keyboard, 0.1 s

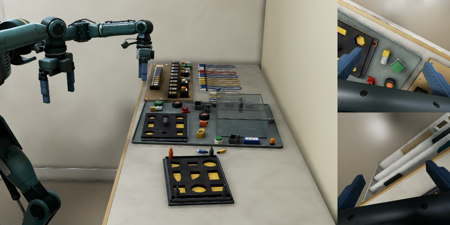R -344 504 1432, 0 100 0, 45 0 89, 110. L -112 621 1983, -5 98 -21, -17 20 96, 110. Base. Camera 772, 0 37 93, 100 0 0

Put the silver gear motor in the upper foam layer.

L> d5 r2 s5 i1 e1
